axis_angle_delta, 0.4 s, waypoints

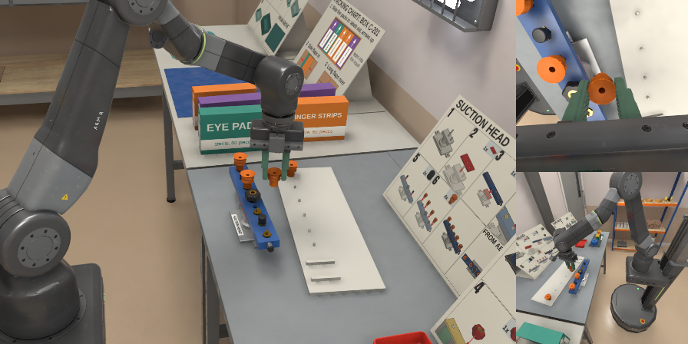R 556 211 128, 0 0 -100, 96 -28 0, 30. Base. Camera 226 -861 809, 22 83 -52, 97 -24 4

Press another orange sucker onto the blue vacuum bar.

position: -4.8 -5.7 1.1; rotation: -0.70 0.71 -0.06 0.4; gripper: 2.0
